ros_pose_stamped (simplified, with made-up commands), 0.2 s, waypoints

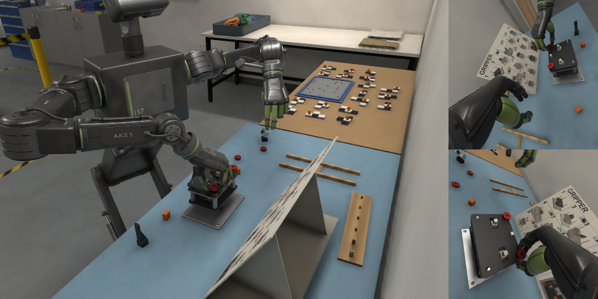R 435 0 130, 0 0 -100, 41 91 0, 17, tips 15 30 124, 24 62 125, 7 62 125, -10 40 61, -21 40 55. L 365 271 213, 1 0 -100, -80 60 0, 30, tips 16 -24 124, 23 -69 126, 6 -69 126, -9 -40 66, -21 -39 60. Base. Camera 1053 -429 673, -69 52 -50, 61 79 -2
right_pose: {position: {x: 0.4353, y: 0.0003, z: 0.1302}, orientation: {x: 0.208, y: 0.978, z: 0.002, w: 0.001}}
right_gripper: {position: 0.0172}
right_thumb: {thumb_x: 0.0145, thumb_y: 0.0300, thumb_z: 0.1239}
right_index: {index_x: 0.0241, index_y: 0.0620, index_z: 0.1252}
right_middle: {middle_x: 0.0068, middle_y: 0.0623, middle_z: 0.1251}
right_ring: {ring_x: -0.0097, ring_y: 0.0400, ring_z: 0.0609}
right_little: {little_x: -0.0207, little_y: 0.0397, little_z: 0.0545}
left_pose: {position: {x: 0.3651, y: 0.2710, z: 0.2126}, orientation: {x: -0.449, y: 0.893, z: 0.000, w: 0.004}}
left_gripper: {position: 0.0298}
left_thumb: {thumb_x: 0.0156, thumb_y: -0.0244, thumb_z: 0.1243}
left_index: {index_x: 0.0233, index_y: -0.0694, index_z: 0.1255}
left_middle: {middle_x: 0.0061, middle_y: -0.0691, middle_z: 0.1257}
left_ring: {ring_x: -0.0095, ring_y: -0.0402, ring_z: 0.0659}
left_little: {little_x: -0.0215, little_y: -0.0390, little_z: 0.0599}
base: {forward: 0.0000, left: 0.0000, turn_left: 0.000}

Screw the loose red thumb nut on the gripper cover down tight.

right_pose: {position: {x: 0.4338, y: 0.0009, z: 0.1305}, orientation: {x: 0.526, y: 0.851, z: 0.000, w: -0.001}}
right_gripper: {position: 0.0031}
right_thumb: {thumb_x: 0.0157, thumb_y: 0.0411, thumb_z: 0.1206}
right_index: {index_x: 0.0227, index_y: 0.0568, index_z: 0.1233}
right_middle: {middle_x: 0.0063, middle_y: 0.0552, middle_z: 0.1223}
right_ring: {ring_x: -0.0096, ring_y: 0.0405, ring_z: 0.0575}
right_little: {little_x: -0.0207, little_y: 0.0397, little_z: 0.0526}
left_pose: {position: {x: 0.3654, y: 0.2718, z: 0.2149}, orientation: {x: -0.448, y: 0.894, z: -0.003, w: 0.003}}
left_gripper: {position: 0.0292}
left_thumb: {thumb_x: 0.0157, thumb_y: -0.0251, thumb_z: 0.1240}
left_index: {index_x: 0.0232, index_y: -0.0684, index_z: 0.1246}
left_middle: {middle_x: 0.0061, middle_y: -0.0689, middle_z: 0.1252}
left_ring: {ring_x: -0.0096, ring_y: -0.0394, ring_z: 0.0654}
left_little: {little_x: -0.0213, little_y: -0.0391, little_z: 0.0593}
base: {forward: -0.0001, left: -0.0003, turn_left: 0.000}
